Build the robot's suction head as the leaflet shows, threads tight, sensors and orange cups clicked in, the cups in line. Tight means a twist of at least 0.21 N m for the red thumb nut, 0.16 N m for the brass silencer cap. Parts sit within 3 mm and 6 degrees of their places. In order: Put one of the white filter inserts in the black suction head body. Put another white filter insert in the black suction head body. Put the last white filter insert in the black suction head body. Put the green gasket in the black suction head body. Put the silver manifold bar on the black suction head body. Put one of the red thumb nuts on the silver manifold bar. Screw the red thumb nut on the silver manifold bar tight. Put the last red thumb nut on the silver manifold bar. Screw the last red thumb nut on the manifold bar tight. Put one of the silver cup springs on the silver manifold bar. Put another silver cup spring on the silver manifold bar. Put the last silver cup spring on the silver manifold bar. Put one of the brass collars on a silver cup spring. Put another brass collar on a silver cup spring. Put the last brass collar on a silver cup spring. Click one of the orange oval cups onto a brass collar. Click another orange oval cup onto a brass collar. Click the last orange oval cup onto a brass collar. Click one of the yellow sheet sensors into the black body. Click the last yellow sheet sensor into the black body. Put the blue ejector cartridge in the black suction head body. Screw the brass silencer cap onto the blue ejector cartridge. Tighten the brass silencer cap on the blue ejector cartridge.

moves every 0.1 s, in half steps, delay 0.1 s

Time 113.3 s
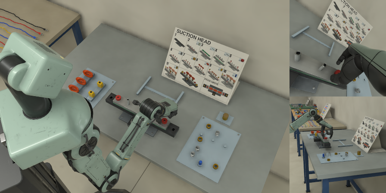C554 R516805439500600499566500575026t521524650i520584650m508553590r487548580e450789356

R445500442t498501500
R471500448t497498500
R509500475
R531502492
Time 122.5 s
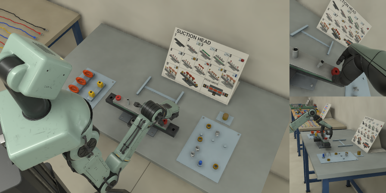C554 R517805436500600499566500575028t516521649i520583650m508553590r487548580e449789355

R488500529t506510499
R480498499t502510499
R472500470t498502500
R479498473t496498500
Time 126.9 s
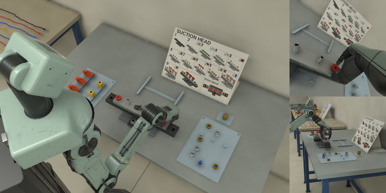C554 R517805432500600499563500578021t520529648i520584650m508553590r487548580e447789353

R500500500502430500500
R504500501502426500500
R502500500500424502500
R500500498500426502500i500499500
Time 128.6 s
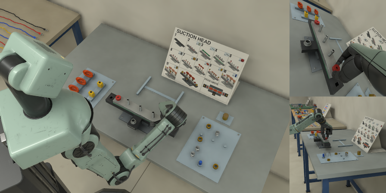C554 R516806432500600500486500599010t519535648i521576650m508553582r487548573e462787361

R500498500500518500500m500500496r500501497
R500498498500528498500
R500500498500534498500m500500497r500501497
R500500498500536500500
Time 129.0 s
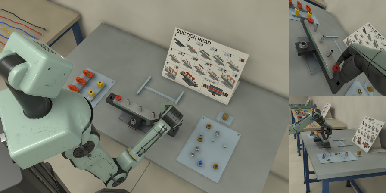C554 R516806432500600500501500600010t517535648i521576650m508553579r486549571e459788359

R502498498500534500500t507527491m500501498r500501498
R502498498500534498500
R502500498500534498500t509527491r500501499
R502500498500536498500
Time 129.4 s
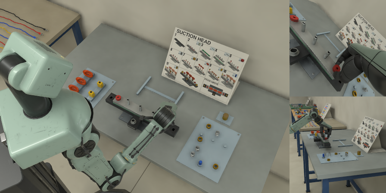C554 R516806432500600500527500596010t514535648i522576650m508554576r486551568e453789356

R502498498500536500500t511528491i504473490
R504498499500536500500
R503500496500536498500
R503500496500530498500t513528491
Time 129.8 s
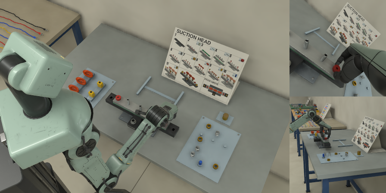C554 R516806432500600500551500586010t514535648i523575650m508554576r486551568e449789354

hold
R502500498500506500500
Rt515528491
hold
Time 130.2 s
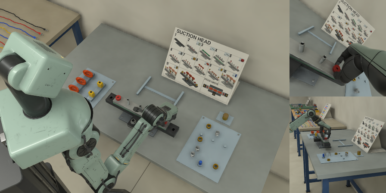C554 R516806432500600501559500581010t513535648i523575650m508554576r486551568e447789353

R503500496498508500500t516528490
R503498496498520500500
R503498496500532500500
R501500496500536500500t516529490i502474490
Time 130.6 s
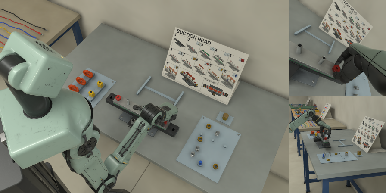C554 R516806432500600500566500575011t514535648i523575650m508554576r486551568e447789352

R501500496498532500500
R500500498498518500500
R498500500500506500500t516529490i504475491
hold
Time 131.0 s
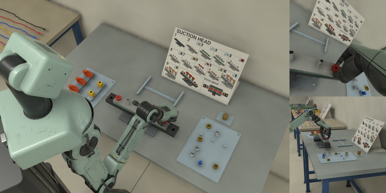C554 R517806432500600500578500562010t517535648i521575650m508554576r486551568e446789352

hold
R495500505t508517495i502484495
Rt501503499i500497499
Rt500499500i500501500
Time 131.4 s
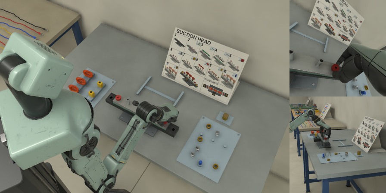C554 R517806431501600500578500562011t518535648i521576650m508554576r486551568e446789352

hold
Rt502500500
Rt502500500i500500499
Rt502496500i500503500
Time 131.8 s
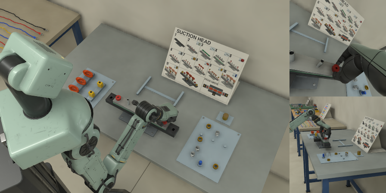C554 R516806432501600500579500562014t517533648i520578650m508554576r486551568e446789352

Rt503494500i499506500m500501504r500498505
R500498502i499506500m500498508r500499506
R500498502500496500500t501498500i499503500m500496507r500499506
R500500500500472500500m500499507r500499506
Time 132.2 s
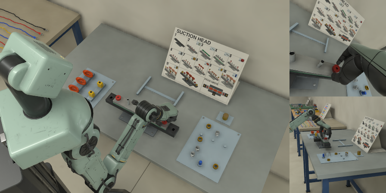C554 R516805432500600500578500563022t519527648i520585650m508552583r486550573e446789352

R500500498500446500500t500501500i500499500m500501506r500499506
R500500500500434500500r500499504
R500500500500430500500
R500498500500426502500m500500501
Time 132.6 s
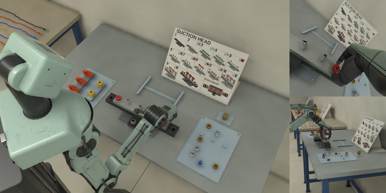C554 R516806432501600500547500588021t520528648i520585650m508552589r487548579e448789353

R500500500500422502500
R502500500500418502500t500499500
R502500500500440502500t500503500i500496500
R502500500500476502500i501495500
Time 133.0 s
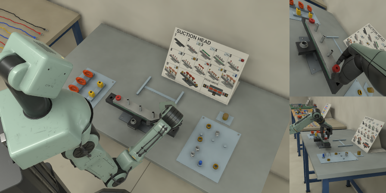C554 R516805432501600500491500600021t520528648i520584650m508552589r487548579e459788359

Rt500504500i501495500
Rt500503500i501495500
Rt500503500i500495500
Rt500503500i499500500
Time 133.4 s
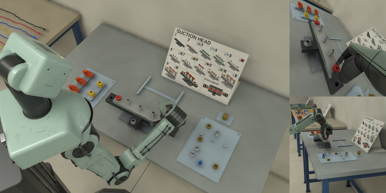C554 R516806432500600500486500599013t520533648i521578650m508552589r487548579e462787361

Rt500500501
Rt500506499i501491498m500500499
Rt501517495i503479494m500500496r500500497
Rt502527490i505471489r500500496
Ri505472489m500500496
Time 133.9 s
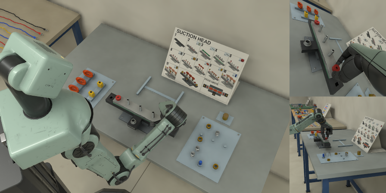C554 R516806432500600500486500599011t520534648i521577650m508552588r487548579e462787361

R500500498500510500500t502528490i505471489m500500496r500500497
R500498498500524500500m500500496r500500497
R500498498500532498500t503527491m500500496r500500497
R500500498500534498500t505527491m500500496r500501497
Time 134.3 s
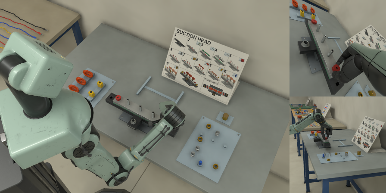C554 R516806432500600500497500600010t517535648i521576650m508553582r487548573e458788359

R502500498500534500500
R504498499500536500500t509527491m500500497r500501497
R504498497500536498500
R504500497500536498500t512528491m500501498r500501498
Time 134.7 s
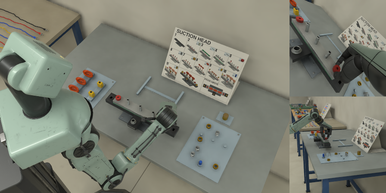C554 R516806433500600500523500597010t512535648i521575650m508553577r487550570e452789356

R504500497500536498500
R501498496500536500500t513528491i505473490m500501499r500502499
R498498498498526500500
hold
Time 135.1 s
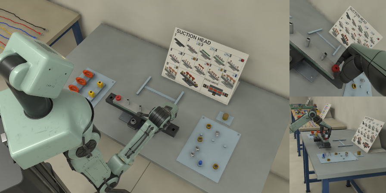C554 R517806432500600501545500590009t513536648i521575650m508554576r486551568e449789354

Rt514527491
hold
Rt513525492i502475491
R494498499t506511498i500489497
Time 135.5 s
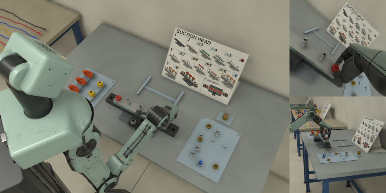C554 R517806432501600500548500588009t514536648i523575650m508554576r486552568e449789354

Rt499500500i501500500
Rt500499500i501500500
R496498499i500500499
Rt502499500i500500499
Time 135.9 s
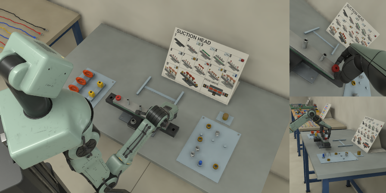C554 R517805432501600500548500587012t512534648i523578651m508554576r486552568e449789354

Rt502498500i500500499
Rt502494500i499504500m500499502r500499502
Rt505494500i498506500m500499507r500498506
R500484500t504496501i497505500m500498509r500497508
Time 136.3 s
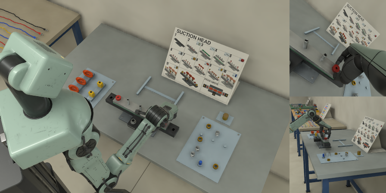C554 R516805432500600500549500587018t514530648i522581650m508553577r487551569e449789354

R502464498t504501501i498500500m500500511r500498509
R527464496500504500500t502504500i499496500
R559478494500510500500t501502500i499500500
R586492491500514500500i499500500
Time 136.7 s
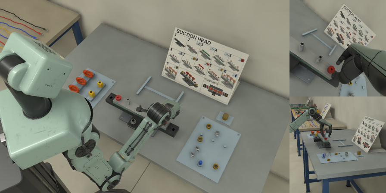C554 R522799431501600500552500586018t519530648i520582650m508553589r487549579e455788358

R598502489500516500500i500501500
R601508487500516500500i500499500
R599512487500516500500t501500500
R599516487500516498500
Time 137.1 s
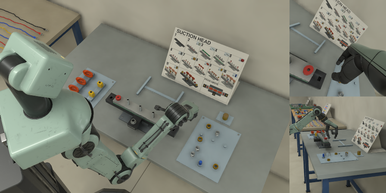C554 R542800429499600500560500580018t519530649i520582650m508553589r487549579e463787362

R599518487500518498500
R597520487500518498500
R597522487500516498500
R590524488499514496500
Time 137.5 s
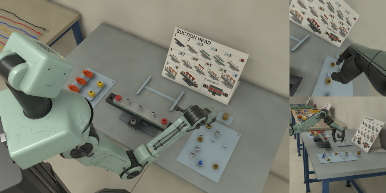C554 R563804426499600500570501571018t520530649i520582650m508553589r487549579e475783366

R582524491499514496500
R568524493500512498500
R553522493500510498500
R539520493501508496500
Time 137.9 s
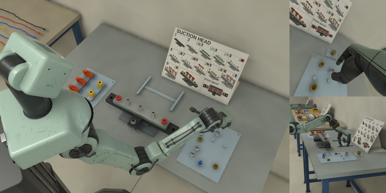C554 R580810424499600500576501565018t520530649i520582650m508553589r487549579e485779368

R529516498
R514510500500502498500
hold
R500500500
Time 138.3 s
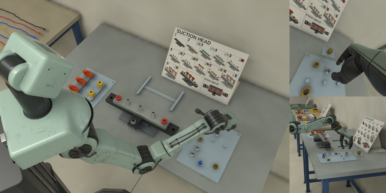C554 R586812424500600500578500562018t520530649i520582650m508553589r487549579e489777369

hold
hold
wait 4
R493518505
R488536511
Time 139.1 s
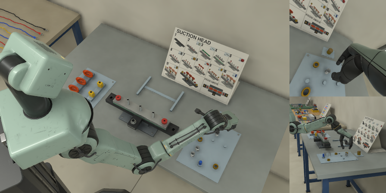C554 R586813424501600500578500562018t520530649i520582650m508553589r487549579e488777369

R488542511
R493540507
R498534502
R500524500t500501500i500498500
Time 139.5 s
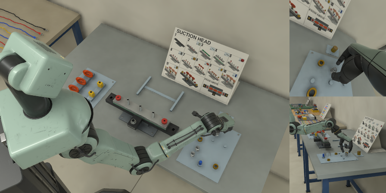C554 R583822426500600500578500562018t520530649i520582650m508553589r487549579e485779368

R500514500t500505500i501495500
Ri501495500
R500500500t500504500i501495500
Rt500504500i500495500
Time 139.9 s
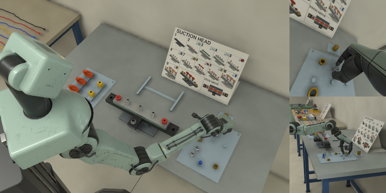C554 R584824426500600500578500562012t520534649i521577650m508553590r487549579e485779368

Rt500504500i500495500
Rt499504500i500495500
Rt500501500i501498500
Rt500505498i501494498m500500498r500500499
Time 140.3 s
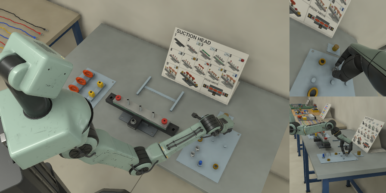C554 R584824426500600500578500562007t519537649i521573651m508553590r487549579e485779368

Rt501510497i501490496m500499496r500500496
Rt501511497i501490497
R500496500t502512497i502490497m500500496r500500496
R500476500m500500496r500500497
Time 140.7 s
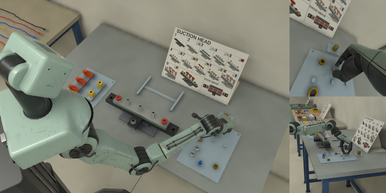C554 R584824426500600500578500562005t519538648i521572650m508552586r487549576e485779368

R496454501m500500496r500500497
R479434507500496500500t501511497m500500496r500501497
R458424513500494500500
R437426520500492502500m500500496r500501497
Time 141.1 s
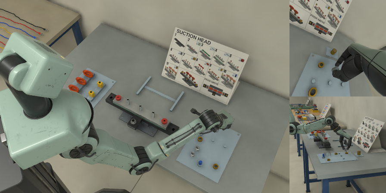C554 R580813427501600500577499563005t520538648i522572650m509553580r487549572e485779369

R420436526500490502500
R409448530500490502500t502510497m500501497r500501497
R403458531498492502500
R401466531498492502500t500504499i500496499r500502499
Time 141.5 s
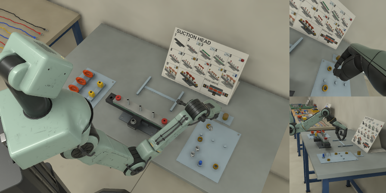C554 R562799432501600500573499568000t521547646i523564647m509553576r487551568e478781369

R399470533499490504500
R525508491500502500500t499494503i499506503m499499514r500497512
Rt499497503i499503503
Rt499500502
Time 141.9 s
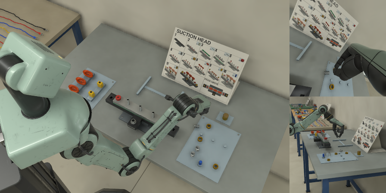C554 R557797434503600499572499569000t520544648i522567650m508552584r487549575e473783369

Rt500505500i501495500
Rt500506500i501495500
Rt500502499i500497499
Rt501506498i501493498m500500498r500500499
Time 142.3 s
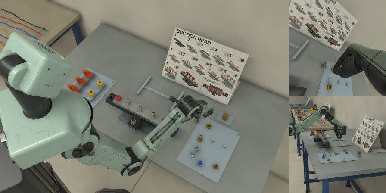C554 R557797434502600500572499569000t519547649i522564651m508553590r487548580e475783369

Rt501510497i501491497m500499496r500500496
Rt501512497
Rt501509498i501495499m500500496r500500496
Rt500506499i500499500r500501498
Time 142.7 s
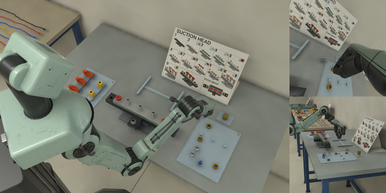C554 R558798434502600500572499569000t519547649i523561650m508552586r487548576e475783369

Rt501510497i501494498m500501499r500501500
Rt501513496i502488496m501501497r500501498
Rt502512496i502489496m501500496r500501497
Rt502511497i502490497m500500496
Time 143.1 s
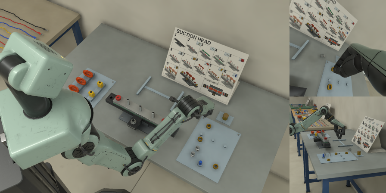C554 R558798434502600500572499569000t519549649i522563650m508553582r487549573e475783369

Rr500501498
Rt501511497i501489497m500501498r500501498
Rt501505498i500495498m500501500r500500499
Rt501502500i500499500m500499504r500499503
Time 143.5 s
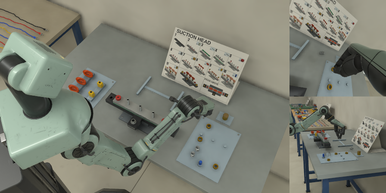C554 R557797434502600500572499569000t519549649i522562650m508553579r486551570e475783369

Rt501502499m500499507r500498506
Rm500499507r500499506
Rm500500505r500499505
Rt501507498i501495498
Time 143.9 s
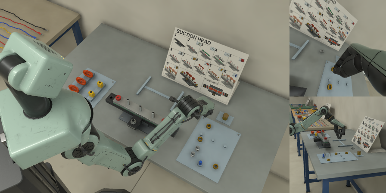C554 R557798434502600500572499569000t519547649i523563651m508552587r487549577e475783369

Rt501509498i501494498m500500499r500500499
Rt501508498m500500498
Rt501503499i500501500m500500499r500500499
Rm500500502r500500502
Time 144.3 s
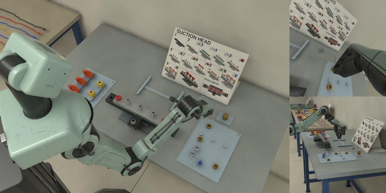C554 R558798434502600500572499569000t519547649i523561650m508552586r487549577e475783369

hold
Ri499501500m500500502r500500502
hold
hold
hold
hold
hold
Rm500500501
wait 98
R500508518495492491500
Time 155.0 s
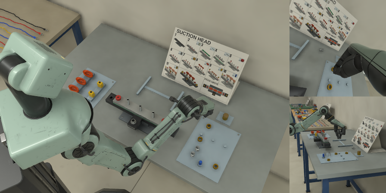C554 R557798434502600500572499569000t519546649i523561650m508552590r487549579e475783369

R499516538490482481500t501500500i499505501
R498518546489478476500t501492500i498516503
R498518546489476474500t501486500i498518501
R498518546489476474500t500487499i498515499
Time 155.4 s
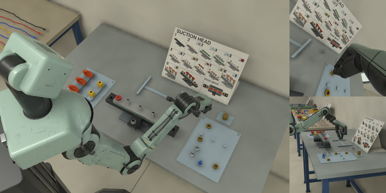C554 R558800440513599495564495577000t519544649i522564651m508552590r487549579e473783371

R500516546489476474500i499510498
R500518546489476474500i499506499
R498520546489476474500
R498520546491476475500
